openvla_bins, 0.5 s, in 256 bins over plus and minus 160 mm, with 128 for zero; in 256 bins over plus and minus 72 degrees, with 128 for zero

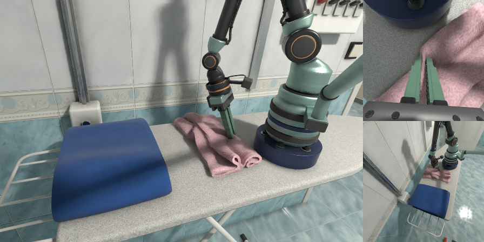R 155 39 663, 31 88 35, -51 47 -72, 8. Camera 1244, 5 -88 -47

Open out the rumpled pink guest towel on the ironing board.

104 106 103 146 163 151 26
